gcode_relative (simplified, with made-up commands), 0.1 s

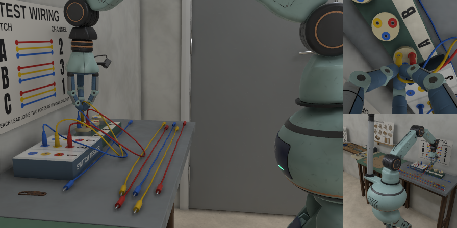R 605 -50 117, 5 0 -100, -49 87 -2, 0, tips 0 -10 148, 6 3 148, -5 2 148. Base. Camera 224 885 308, 13 -97 -22, -99 -14 0

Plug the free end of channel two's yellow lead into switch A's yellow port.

G91 G1 X0.4 Y0.4 Z-1.5
